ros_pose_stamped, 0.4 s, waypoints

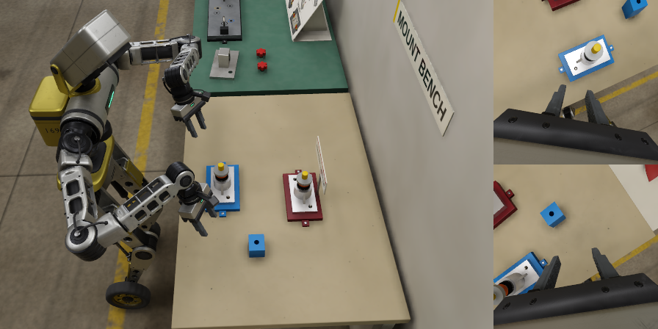R 435 -362 168, 29 -11 -95, -35 -94 0, 60. L 383 -13 208, 27 -18 -95, -56 -83 0, 37. Base. Camera 566 -1104 1319, -1 64 -76, 100 1 -1
right_pose: {position: {x: 0.4345, y: -0.3622, z: 0.1682}, orientation: {x: 0.972, y: -0.174, z: 0.156, w: 0.027}}
right_gripper: {position: 0.0598}
left_pose: {position: {x: 0.3833, y: -0.0133, z: 0.2075}, orientation: {x: 0.943, y: -0.289, z: 0.158, w: 0.049}}
left_gripper: {position: 0.0374}
base: {forward: 0.0000, left: 0.0000, turn_left: 0.000}

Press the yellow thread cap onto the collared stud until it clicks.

finished: true
